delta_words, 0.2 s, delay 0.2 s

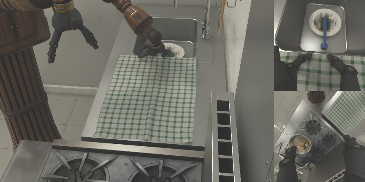R -236 642 985, 0 100 0, 80 0 60, 126, tips 0 -75 145, 23 74 147, 0 74 147, -23 74 147. L 67 1185 1735, 8 84 54, 99 0 -15, 43, tips 0 31 145, 23 -103 129, 0 -29 147, -23 -100 132. Camera 1225, -3 64 77, 100 4 0

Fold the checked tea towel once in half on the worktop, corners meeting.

R right 0 L down 9 near 1 tipaway 0 open 1t500501500i500500500m500500500r500497497
